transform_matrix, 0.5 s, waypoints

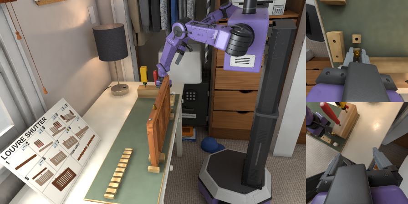R 532 -210 202, 32 50 -81, 76 -64 -10, 94. L 512 53 42, 0 9 -100, 100 5 0, 24. Base. Camera 5 1208 746, 40 -77 -50, -91 -41 -9
right matrix: 0.564 0.761 0.320 0.532 0.583 -0.641 0.499 -0.210 0.585 -0.095 -0.805 0.202; gripper: 0.094
left matrix: -0.050 0.999 -0.002 0.512 0.995 0.050 0.085 0.053 0.085 0.003 -0.996 0.042; gripper: 0.024
base: 0.000 0.000 0.000

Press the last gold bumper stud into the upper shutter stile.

left matrix: -0.051 0.999 0.001 0.513 0.995 0.051 0.085 0.053 0.084 0.006 -0.996 0.040; gripper: 0.000
